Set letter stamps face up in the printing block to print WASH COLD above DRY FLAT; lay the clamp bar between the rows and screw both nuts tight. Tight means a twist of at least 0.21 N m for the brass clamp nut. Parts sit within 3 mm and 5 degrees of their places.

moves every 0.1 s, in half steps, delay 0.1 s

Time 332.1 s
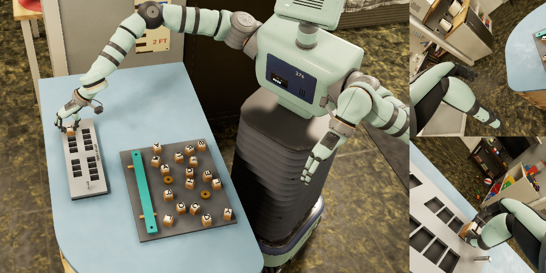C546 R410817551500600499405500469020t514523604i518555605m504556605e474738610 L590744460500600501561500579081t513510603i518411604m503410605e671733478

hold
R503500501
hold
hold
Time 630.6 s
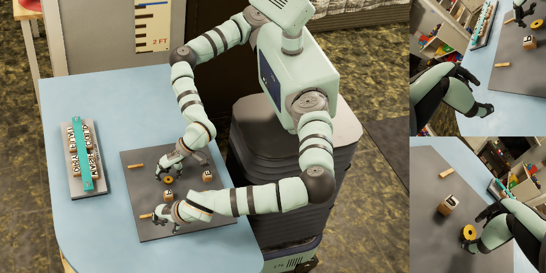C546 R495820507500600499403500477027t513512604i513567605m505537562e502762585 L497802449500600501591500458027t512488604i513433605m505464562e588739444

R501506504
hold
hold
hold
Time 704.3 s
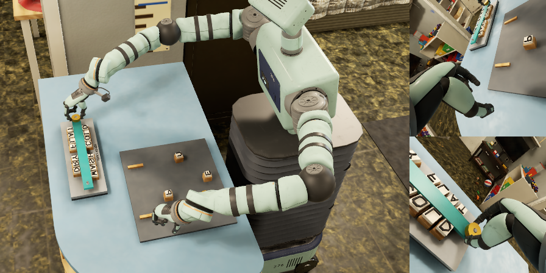C546 R413815562499600499406499466014t512521605i513558605m505537559e488764625 L497802449500600501591500458027t512488604i513433605m505464562e588738444

Rt496497500i504503500
Rt488501500i511499500
Rt483506500i516495500
Rt485508499i514493500
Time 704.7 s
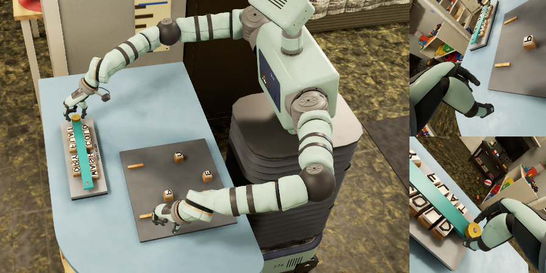C546 R413815562499600499406499466020t509517605i516562606m505537559e488764625 L497802449500600501591501458027t512488604i513433605m505464562e588738444

Rt493509499i507492499
Rt502511500i499490499
Rt508511500i495489498
Rt510508500i495492498
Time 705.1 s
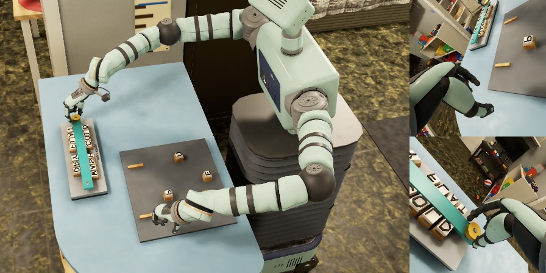C546 R413815562499600499406499466007t496525605i529554605m505537559e488764625 L497802449500600501591501458027t512488604i513433605m505464562e588738444

Ri495495498
Rt509506500
Rt510506499i494496498
Rt511506499i493496498
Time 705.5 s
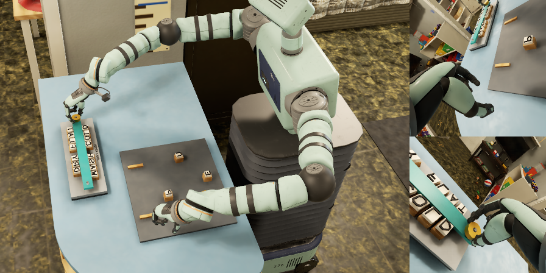C546 R413815562499600499406499466006t499526605i526552605m505537559e488764625 L497802449500600501591500458027t512488604i513433605m505464562e588738444

Rt513506498i493496498
Rt513507498i492495498
Rt513508498i493494498
Rt511510498i494493498
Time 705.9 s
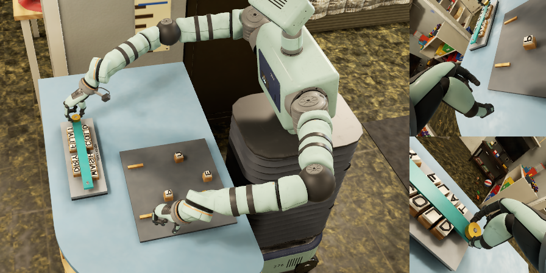C546 R413815562499600499406499466012t505522605i519556605m505537559e488764625 L497802449500600501591500458027t512488604i513433605m505464562e588738444

Rt507500500i496502500
Rt504498500i497504500
Rt503496500i498505500
Rt499497500i502504500
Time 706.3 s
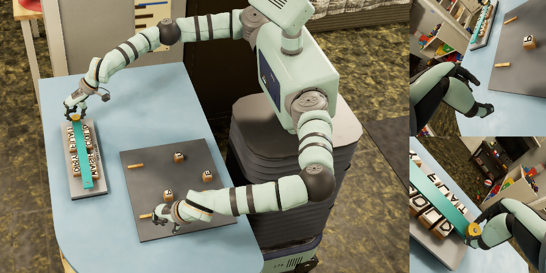C546 R413815562499600499406499466015t512520605i513559605m505537559e488764625 L497802449500600501591501458027t512488604i513433605m505464562e588738444

Rt492499500i509501500
Rt485504500i515496500
Rt483508499i516492500
Rt489509499i510492500
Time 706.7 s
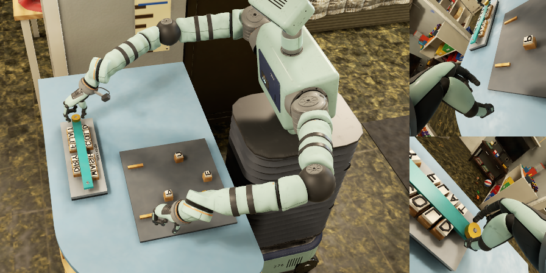C546 R413815562499600499406499466019t507517605i520562606m505537559e488764625 L497802449500600501591500458027t512488604i513433605m505464562e588738444

Rt498510499i502491499
Rt505511500i495490498
Rt508511500i493489498
Rt509507501i495494499
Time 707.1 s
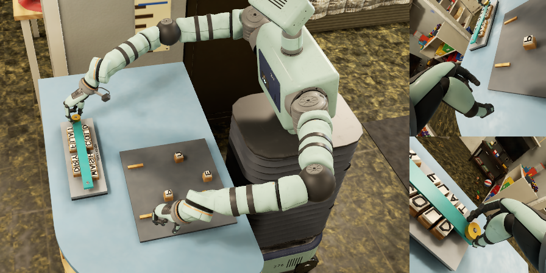C546 R413815562499600499406499466005t497526605i528552605m505537559e488764625 L497802449500600501591501458027t512488604i513433605m505464562e588738444

Rt509506500
Rt510506500i495496498
Rt511506499i493496498
Rt512506498i492496497
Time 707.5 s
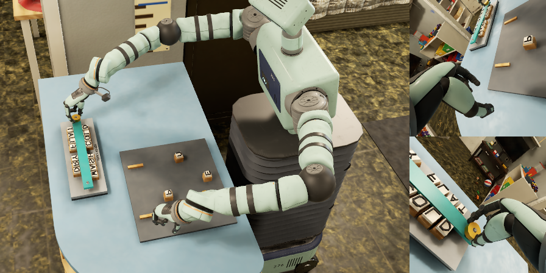C546 R413815562499600499406499466006t499526605i526552605m505537559e488764625 L497802449500600501591501458027t512488604i513433605m505464562e588738444

Rt513507498i492496498
Rt513508498i493494498
Rt512509498i494493498
Rt510510498
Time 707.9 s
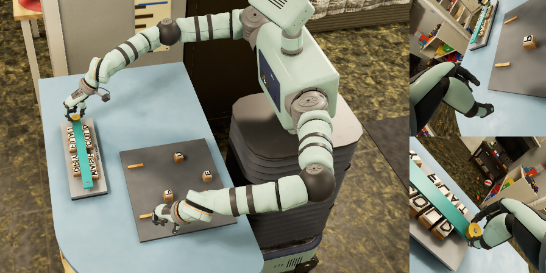C546 R413815562499600499406499466012t506522605i517556605m505537559e488764625 L497802449500600501591500458027t512488604i513433605m505464562e588738444

Rt506499500i497503500
Rt504496500i498505500
Rt501496500i499505500
Rt495498500i505503500
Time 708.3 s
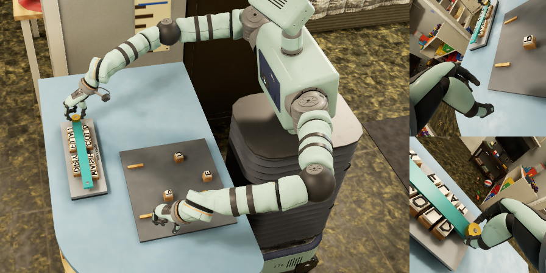C546 R413815562499600499406499466016t513519605i513560606m505537559e488764625 L497802449500600501591501458027t512488604i513433605m505464562e588738444

Rt487502500i512499500
Rt483506500i516494500
Rt486509499i512492500
Rt495509499i506491499
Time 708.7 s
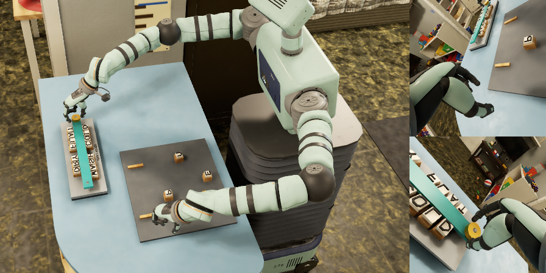C546 R413815562499600499406499466018t503519606i523561606m505537559e488764625 L497802449500600501591501458027t512488604i513433605m505464562e588738444

Rt503511500i498490499
Rt508511500i494489498
Rt509507500i494493498
Rt509506500
